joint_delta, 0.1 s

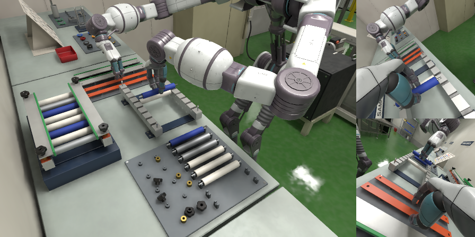R joints 71 54 -47 84 103 -81 -72, 706 -347 53, 1 4 -100, 0 100 4, 32, tips 22 32 153, 33 84 154, 9 85 154. L joints 95 35 -77 105 89 -68 -23, 630 -27 122, 0 12 -99, -1 99 12, 18, tips 21 -39 153, 34 -77 155, 9 -77 154. Torso joints 484. Base. Camera 1034 774 723, -40 -64 -66, -85 53 0

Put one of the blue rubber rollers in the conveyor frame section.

R501501501502500500501501t500500500i500500500m500500500 L518438480474474489543485t502476492i498512496m499512495 T499 B500500500
